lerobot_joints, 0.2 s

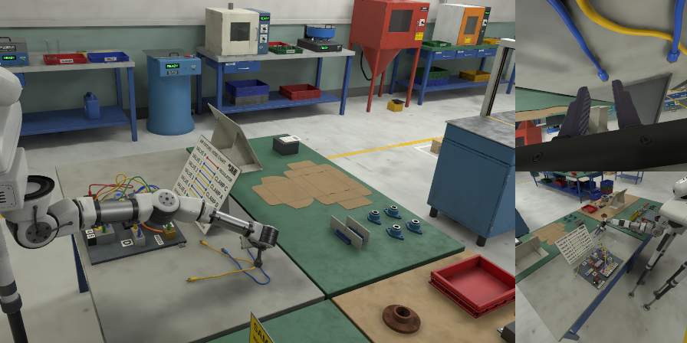R joints -18 84 121 38 -63 -86 63, 926 192 40, 3 78 -63, -100 4 0, 28. Torso joints 684. Base. Camera 394 -1112 1003, 35 83 -43, 93 -36 5
{"j1.pos": -18.4, "j2.pos": 84.4, "j3.pos": 121.3, "j4.pos": 38.1, "j5.pos": -63.0, "j6.pos": -85.8, "j7.pos": 63.3, "grip.pos": 25, "t1.pos": 683.9, "forward.pos": 0.0, "left.pos": 0.0, "turn_left.pos": 0.0}

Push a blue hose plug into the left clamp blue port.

{"j1.pos": -18.6, "j2.pos": 84.0, "j3.pos": 121.3, "j4.pos": 37.4, "j5.pos": -62.9, "j6.pos": -85.5, "j7.pos": 63.4, "grip.pos": 20, "t1.pos": 683.9, "forward.pos": -0.2, "left.pos": 0.1, "turn_left.pos": 0.0}
